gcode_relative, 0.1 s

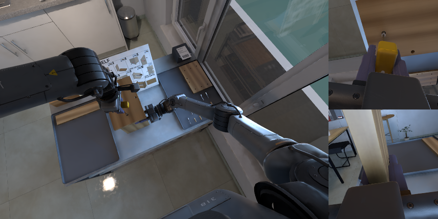R 460 43 196, 1 100 1, 100 -1 -1, 20. L 461 63 423, 0 0 -100, 93 -36 0, 26. Base. Camera 209 -21 963, 30 -13 -94, -40 -92 0

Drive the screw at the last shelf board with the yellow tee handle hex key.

T1 G91 G1 X0.0 Y0.0 Z0.0 A0.0 B0.0 C0.0 S0.0
T2 G91 G1 X-0.5 Y-0.4 Z0.1 A0.0 B0.0 C11.5 S0.0
